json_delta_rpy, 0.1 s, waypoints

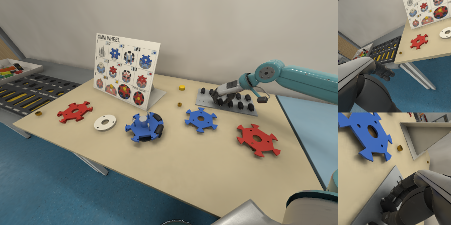R 515 -445 25, 23 -25 -94, 65 76 -4, 21, tips 15 29 125, 24 65 126, 6 65 126. L 331 438 268, 0 0 -100, -100 0 0, 96, tips 15 12 123, 21 -106 124, 4 -106 125. Base. Head -23 44. Camera 202 -31 383, 66 -27 -70, -38 -92 0

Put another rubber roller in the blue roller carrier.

{"right": {"position": {"x": 0.0, "y": -0.1, "z": -0.2}, "rotation": {"roll": 0.1, "pitch": 0.0, "yaw": 0.7}, "grip": 0.05, "thumb": {"thumb_x": 0.0, "thumb_y": 5.2, "thumb_z": -1.9}, "index": {"index_x": -1.0, "index_y": -2.3, "index_z": -0.9}, "middle": {"middle_x": 0.0, "middle_y": -2.0, "middle_z": -0.1}}, "left": {"position": {"x": 0.1, "y": -0.1, "z": 0.0}}, "base": {"forward": 0.2, "left": 0.0, "turn_left": 0.0}, "head": {"pan": 0.2, "tilt": 0.0}}
